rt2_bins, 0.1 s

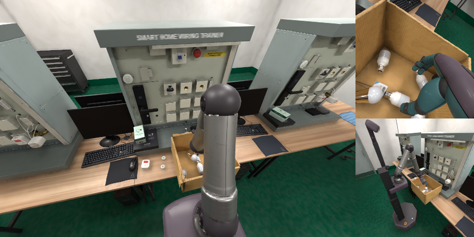R 412 -126 218, 19 9 -98, 6 -99 -8, 72, tips 15 5 125, 24 92 126, 6 91 125, -10 40 65, -22 39 59. Base. Head -12 43. Camera 23 137 949, 72 -15 -68, -20 -98 0

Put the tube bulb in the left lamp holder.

0 124 129 112 128 129 128 60 128 122 128 128 130 127 128 130 128 128 128 130 128 128 130 128 128 128 128 128
